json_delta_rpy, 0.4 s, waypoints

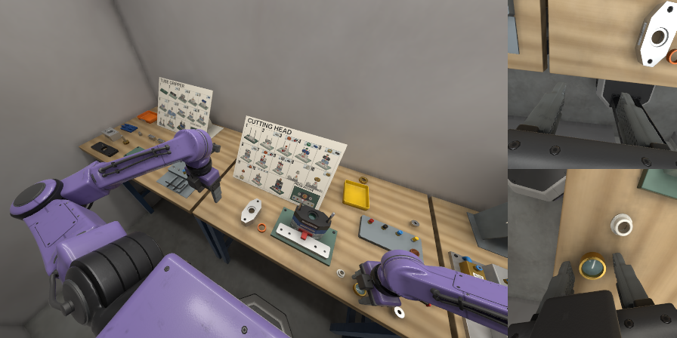R 353 -209 18, 0 0 -100, 90 43 0, 52. L 335 335 171, 0 0 -100, -6 -100 0, 66. Base. Camera 120 39 651, 59 33 -73, 49 -87 0

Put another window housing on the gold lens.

{"right": {"position": {"x": 0.0, "y": 0.3, "z": -0.3}, "rotation": {"roll": 0.1, "pitch": -0.1, "yaw": 0.0}, "grip": 0.23}, "left": {"position": {"x": -0.3, "y": 0.2, "z": 0.0}}, "base": {"forward": -0.1, "left": 0.0, "turn_left": 0.0}}
